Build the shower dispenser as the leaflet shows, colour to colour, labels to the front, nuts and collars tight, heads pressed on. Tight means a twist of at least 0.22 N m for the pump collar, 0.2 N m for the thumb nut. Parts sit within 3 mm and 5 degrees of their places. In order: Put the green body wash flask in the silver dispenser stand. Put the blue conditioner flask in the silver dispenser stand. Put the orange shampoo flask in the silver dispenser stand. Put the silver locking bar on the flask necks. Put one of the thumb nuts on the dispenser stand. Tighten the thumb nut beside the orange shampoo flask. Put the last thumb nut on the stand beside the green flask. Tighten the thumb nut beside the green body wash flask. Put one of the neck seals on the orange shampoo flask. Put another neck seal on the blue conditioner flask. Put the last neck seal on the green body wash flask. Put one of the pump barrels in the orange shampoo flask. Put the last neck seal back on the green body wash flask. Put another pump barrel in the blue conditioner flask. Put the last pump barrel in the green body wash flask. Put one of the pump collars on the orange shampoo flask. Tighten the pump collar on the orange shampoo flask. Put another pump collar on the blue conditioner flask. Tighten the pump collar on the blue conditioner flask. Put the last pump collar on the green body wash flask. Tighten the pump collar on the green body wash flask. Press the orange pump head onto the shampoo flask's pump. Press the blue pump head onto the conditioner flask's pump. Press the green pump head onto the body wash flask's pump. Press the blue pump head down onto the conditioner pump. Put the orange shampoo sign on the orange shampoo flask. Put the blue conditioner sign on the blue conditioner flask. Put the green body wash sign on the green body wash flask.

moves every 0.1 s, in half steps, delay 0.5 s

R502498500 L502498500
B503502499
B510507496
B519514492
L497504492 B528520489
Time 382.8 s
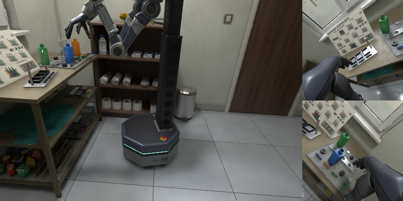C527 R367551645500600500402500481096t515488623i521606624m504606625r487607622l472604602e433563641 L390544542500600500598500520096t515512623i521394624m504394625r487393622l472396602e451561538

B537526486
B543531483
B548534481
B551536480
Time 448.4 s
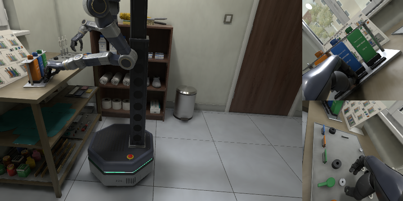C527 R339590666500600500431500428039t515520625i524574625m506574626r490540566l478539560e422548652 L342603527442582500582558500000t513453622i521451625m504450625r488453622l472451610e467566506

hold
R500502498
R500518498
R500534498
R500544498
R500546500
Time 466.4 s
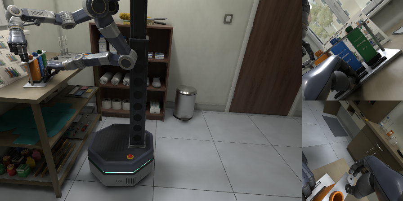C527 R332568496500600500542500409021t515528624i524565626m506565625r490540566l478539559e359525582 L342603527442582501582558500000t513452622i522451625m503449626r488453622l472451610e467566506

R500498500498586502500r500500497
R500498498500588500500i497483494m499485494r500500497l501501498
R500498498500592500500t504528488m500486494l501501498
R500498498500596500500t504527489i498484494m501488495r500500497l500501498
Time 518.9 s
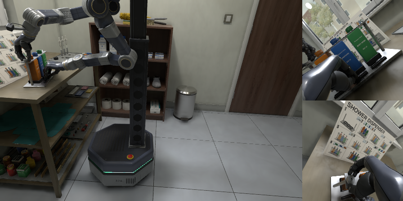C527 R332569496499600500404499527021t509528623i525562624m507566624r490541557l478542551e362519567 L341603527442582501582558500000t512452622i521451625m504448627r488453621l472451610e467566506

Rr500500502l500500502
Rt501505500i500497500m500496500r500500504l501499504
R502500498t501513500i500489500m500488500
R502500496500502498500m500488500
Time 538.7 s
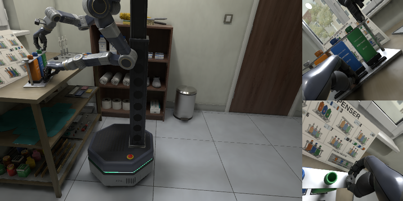C527 R320569560499600499410500544016t515531624i524562625m506562625r490542556l478542551e366533621 L341603527442582501582558500000t512452622i521451625m504448627r488453621l472451610e467566507

R500500504502486498500t501505499i500498500m500498500
R498500504502452498500t500499500i500501500m500501500e515490549
R500500502502414498500t499498500i500502500m500502500
R502502502500398498500t499498500i500504500m500504500e546486592
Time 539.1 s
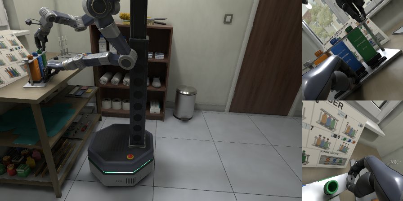C527 R320569560499600500418499558017t514531624i523562624m507563624r490543556l478542551e365533618 L341603527442582500582558500000t512452622i521451625m504448627r488453621l472451610e467565507

R502502502500396500500t499496499i500505500m500505500r500499500
R502500500500398500500t500492499i500507500m500507500r500499502l500500503
R502498500500404500500t500494500r500497504l501498505e532466557
R500498500500410500500i500504501m500504501r500498506l501498506
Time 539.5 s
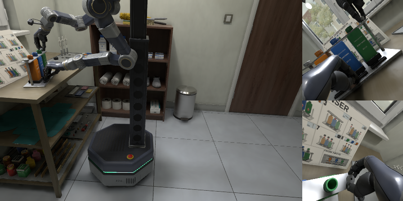C527 R320568560500600500406500535020t516528624i524563625m506563625r490543556l478542551e369532627 L341603527442582501582558500000t512452622i521451625m504448627r488453621l472451610e467565507

R500498500498416500500r500499504l500499503
R500498500498418500500r500500502l500500502
R500498500500416500500r500500502l500500502
R500496498498416498500
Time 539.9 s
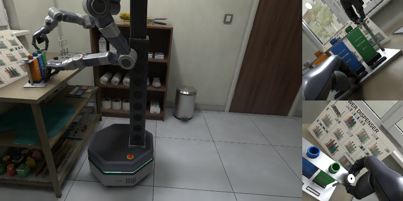C527 R320569560500600501408500460032t515522624i524570625m506570625r490542557l478542552e378527643 L341603527442582500582558500000t512452622i521451625m504448627r488453621l472451610e467565507

R500498498498410498500r500500502e464498460
R502500498500402500500r500500502l500499501
R502498496500398500500r500500502
R502498496500396500500e439468416
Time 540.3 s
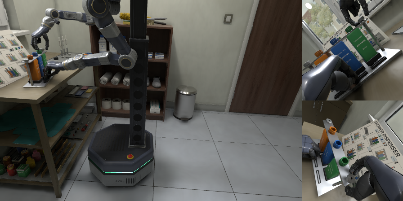C527 R320569561500600501450501413037t514520624i524572626m506573625r490540562l478540557e378524644 L341603527442582500582558500000t512452622i521451625m504448627r488453621l472451610e467565507

R502498498500394500500e442454408
R502498500500394502500l501500500
R502498500500422500500
R502498500502466500500
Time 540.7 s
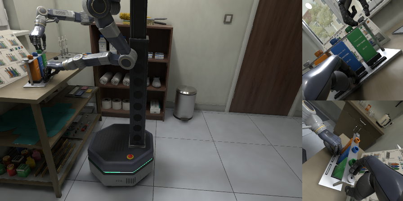C527 R320569561500600500519500402037t515520624i524572626m506573625r490540565l478540559e368523632 L341603527442582500582558500000t512452622i521451625m504448627r488453621l472451610e467565507

hold
hold
Ri500498500m500499500
Rt500509500i500489500m500490500
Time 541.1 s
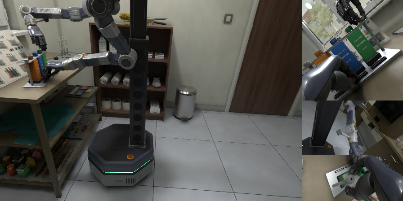C527 R320568560500600499582499443037t515520624i524572626m506572625r490540566l479539559e358516613 L341603527442582500582558500000t512452622i521451625m504448627r488453621l472451610e467565507

R500500498502504502500t500512501i500489500m500488500
R500500500502512500500t500511500i500493499m500494499
R502500500500522500500t500504500m500496500e506504521
R500500500500554502500t501505498i499494498m500496498
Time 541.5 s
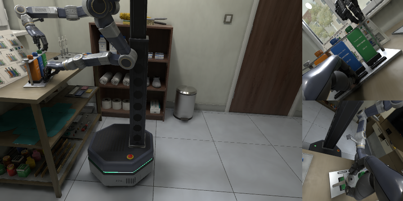C527 R321568560500600500586499449037t515520624i524572626m506572625r490540566l479539559e358515612 L341603527442582500582558500000t512452622i521451625m504448627r488453621l472451610e467565507

R500500500500586500500t503515495i498489497m499490496r500500498l500500498e537524585
R500500500498600500500t504525490i498484495m499486493r500500497 Le497504492
R500500500498602500500m499487494l501500497
R500500500500604502500i497485495r500500497e557514580
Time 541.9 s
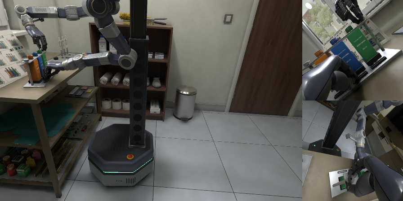C527 R320568560500600500583500444020t514529625i524564626m506564626r490540566l479539559e358516615 L341603527442582501582558500000t512452622i521451625m504448627r488453621l472451610e467565507

R502500500500602502500m500488495r500500497l501501498
R502500500498594502500t503523492m500489496l500500498
R500500500498586500500t502522492m500490496r500500497l500500498
R500500498498582500500t502521492i497486495l500500498
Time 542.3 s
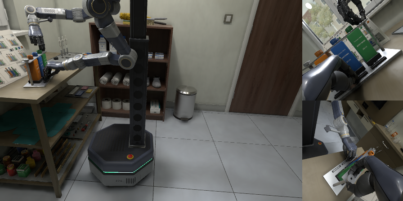C527 R320569560500600501534501406016t515531624i525562625m506562625r490540564l479539558e368521633 L341603527442582500582558500000t512452622i521451625m504448627r488453621l472451610e467566506

R500500498500580500500t502519493i498487496m500491496r500501497l500501498
R500500498500580500500t502518494i498488496m500493497l500501498
R500500498500584500500
R500500498500588500500r499501499l500501499
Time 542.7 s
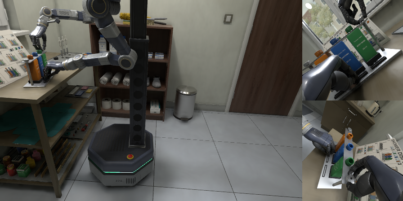C527 R320569560500600501461500408016t515531624i524563626m506561625r490540561l479540555e377521645 L341603527442582500582558500000t512452622i521451625m504448627r488453621l472451610e467566506

R498500498500594500500r499501499l500501499
R498500500500600500500e452518425
R498500500502604500500
R498500500502604500500t503520494i498490497r500501499e452512403
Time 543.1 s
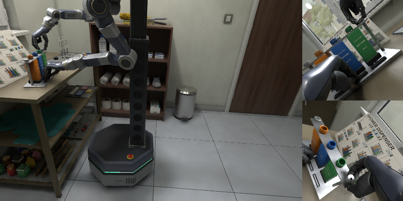C527 R320569560500600500416500446016t514530624i525562625m505561625r490541558l479541552e376520644 L341603527442582500582558500000t512452622i521451625m504448627r488453621l472451610e467566506

R500500500502576500500
R500500500502534500500
R500500500502510500500
Rt506520494i498492497r500501500
